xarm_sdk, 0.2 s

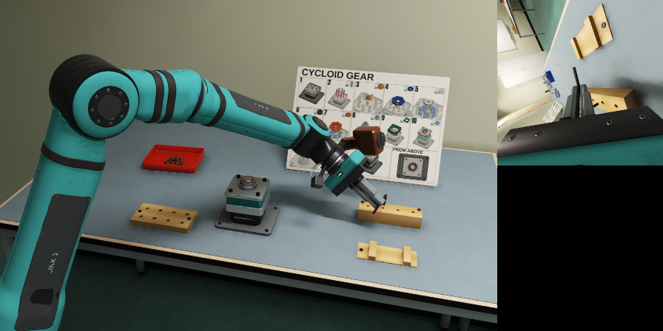R 539 -699 82, -32 -77 -55, 22 51 -83, 4. Camera -499 -557 749, 86 14 -49, 15 -99 -1
arm.set_servo_cartesian([538.6, -698.9, 81.6, -123.7, 0.0, 157.1])
arm.set_gripper_position(34)

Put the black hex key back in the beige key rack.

arm.set_servo_cartesian([531.6, -701.2, 86.3, -131.4, -0.1, 151.0])
arm.set_gripper_position(2)
